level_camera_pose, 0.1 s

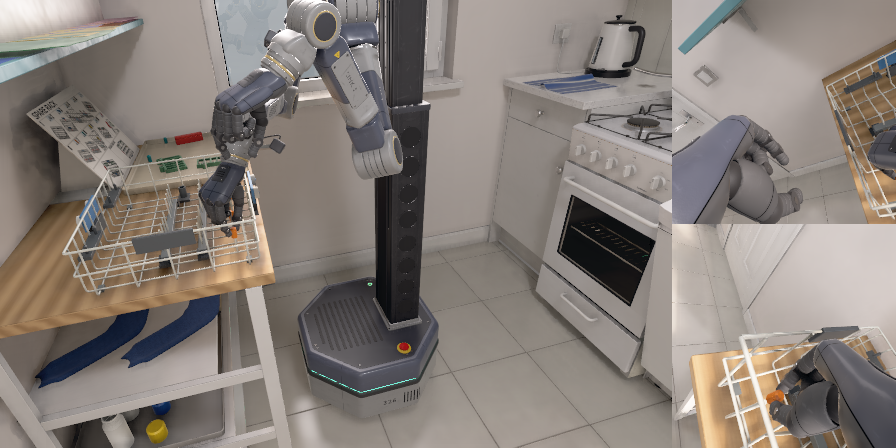R -251 439 768, 0 100 0, -52 0 -86, 0, tips 15 37 124, 16 60 126, 6 44 67, -10 41 60, -22 41 54. L -177 231 667, -17 98 -4, 86 17 49, 17, tips 15 -24 124, 15 -69 125, 6 -43 75, -10 -41 66, -21 -40 59. Base. Camera 1328, -3 50 87, 100 6 0
R437610442500600500448500414000t500500500i500500500m500500500r500500500l500500500 L456558417483598496586517549017t500500500i500500500m500500500r500500500l500500500 B500500500

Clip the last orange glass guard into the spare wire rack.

R437609442500600500448500414000i500502500m500501500l501500500 Lm500499501
